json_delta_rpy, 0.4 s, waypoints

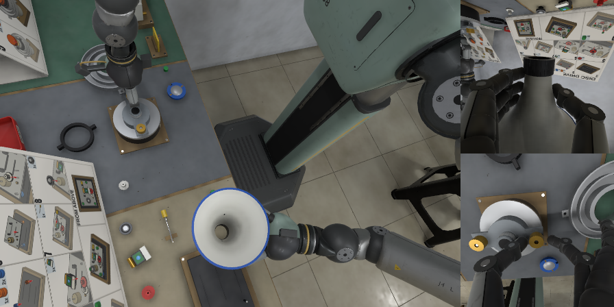R 520 -117 89, 0 0 -100, 0 -100 0, 29, tips 0 -24 145, 23 92 137, 0 23 147, -23 95 136. L 427 281 175, 89 -44 -12, 45 89 3, 38, tips 0 29 145, 23 -25 146, 0 -26 146, -23 -33 146. Base. Camera 550 296 766, -30 -26 -92, -92 35 20

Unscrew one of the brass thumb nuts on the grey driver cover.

{"right": {"position": {"x": 0.3, "y": 1.4, "z": -0.1}, "rotation": {"roll": -0.1, "pitch": 0.0, "yaw": -47.1}, "thumb": {"thumb_x": 0.0, "thumb_y": -0.5, "thumb_z": 0.2}, "index": {"index_x": 0.0, "index_y": 10.0, "index_z": -7.7}, "middle": {"middle_x": 0.0, "middle_y": 0.6, "middle_z": -0.1}, "ring": {"ring_x": 0.0, "ring_y": 8.2, "ring_z": -7.1}}, "left": {"position": {"x": 0.1, "y": 0.3, "z": -0.1}, "grip": 0.18, "thumb": {"thumb_x": 0.0, "thumb_y": -9.6, "thumb_z": -2.5}, "index": {"index_x": 0.0, "index_y": 5.0, "index_z": -0.7}, "middle": {"middle_x": 0.0, "middle_y": 7.0, "middle_z": -1.5}, "ring": {"ring_x": 0.0, "ring_y": 5.6, "ring_z": -1.1}}, "base": {"forward": 0.1, "left": 0.1, "turn_left": 0.0}}
